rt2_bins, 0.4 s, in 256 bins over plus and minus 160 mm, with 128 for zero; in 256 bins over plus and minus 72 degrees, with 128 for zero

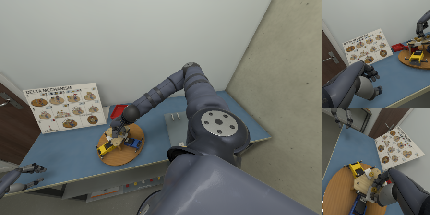R 463 -204 126, 0 1 -100, 97 22 0, 12, tips 15 33 125, 23 60 125, 6 59 125, -10 43 56, -22 42 51. L 612 143 101, -1 -47 -88, -68 65 -34, 20, tips 15 -30 124, 21 -64 126, 4 -64 125, -12 -65 122, -27 -67 110. Base. Head -55 46. Camera 95 -67 661, 40 -57 -72, -82 -57 0

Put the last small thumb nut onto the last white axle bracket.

0 128 127 128 128 128 50 255 127 128 128 128 128 128 128 128 128 128 128 128 128 128 128 128 128 128 128 128 128 203 128 128 128 128 128 128 128 128 128 128 128 128 128 128 128 128 128 128 128 128
